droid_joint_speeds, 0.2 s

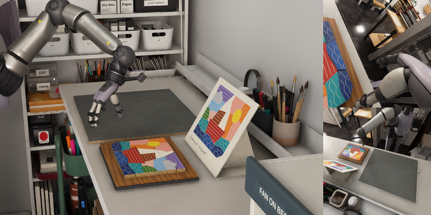R joints 138 -1 -60 101 6 -70 117, 277 -464 118, 7 -5 -100, -99 -8 -6, 81, tips 13 -10 103, 20 89 104, 5 89 105, -8 34 55. Torso joints 770. Base. Camera -482 -1798 675, 55 77 -32, 81 -59 0

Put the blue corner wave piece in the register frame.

[0.51, -0.48, 0.11, 0.60, -0.51, 0.60, -0.89, 0.00, 0.000, 0.000, 0.000, 0.000, 0.000, 0.000, 0.000, 0.000, 0.000, 0.000, 0.000, 0.000, 0.000, 0.000, 0.000, 0.00]
